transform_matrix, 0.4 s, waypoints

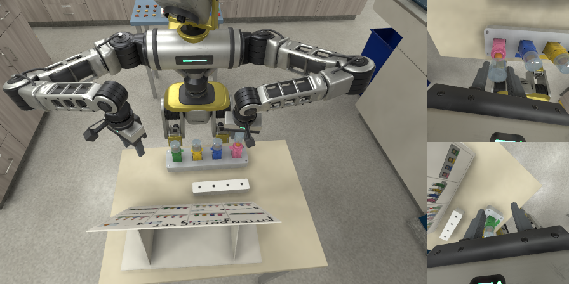R 326 -198 1026, 0 0 -100, -63 -78 0, 50. L 271 142 991, -21 3 -98, -15 -99 0, 33. Base. Camera 747 8 1614, -59 6 -81, 7 100 2
right matrix: 0.779 -0.627 0.002 0.326 -0.627 -0.779 -0.001 -0.198 0.002 0.000 -1.000 1.026; gripper: 0.050
left matrix: 0.967 -0.153 -0.206 0.271 -0.149 -0.988 0.034 0.142 -0.209 -0.002 -0.978 0.991; gripper: 0.033
base: 0.000 0.000 0.000

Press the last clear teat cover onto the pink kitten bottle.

right matrix: 0.779 -0.627 0.002 0.326 -0.627 -0.779 -0.001 -0.198 0.002 -0.001 -1.000 1.026
left matrix: 0.967 -0.153 -0.205 0.271 -0.149 -0.988 0.033 0.143 -0.208 -0.001 -0.978 0.982; gripper: 0.025
